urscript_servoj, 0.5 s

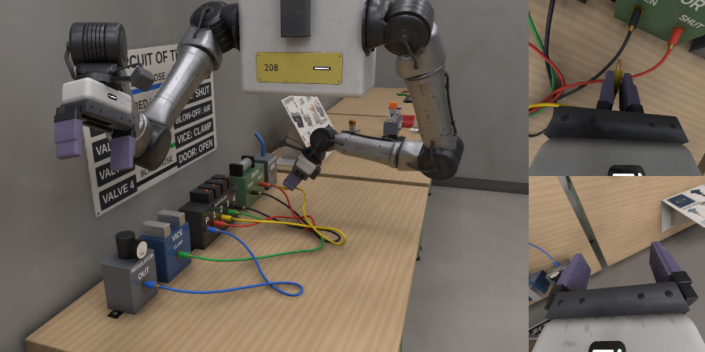R joints 48 7 -19 94 25 -107 120, 636 -133 392, 44 20 -87, 90 -9 43, 94. L joints -24 19 -99 112 -39 -61 20, -141 -100 92, 13 -58 -80, -98 -20 -1, 13. Torso joints 556. Base. Camera 1179 352 585, -88 -36 -32, -37 93 -2
servoj([0.8406, 0.1269, -0.3318, 1.6422, 0.4448, -1.8729, 2.0972]) # right
rq_move(0) # right
servoj([-0.4275, 0.3246, -1.7193, 1.9463, -0.6867, -1.0732, 0.3480]) # left
rq_move(221) # left
set_torso([0.556])
set_base([0.000, 0.000, 0.0000])

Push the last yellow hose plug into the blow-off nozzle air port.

servoj([-0.5475, 0.2063, -1.8395, 1.6664, -0.7989, -1.0184, 0.3693]) # left
rq_move(255) # left
set_base([0.000, 0.000, -0.0001])
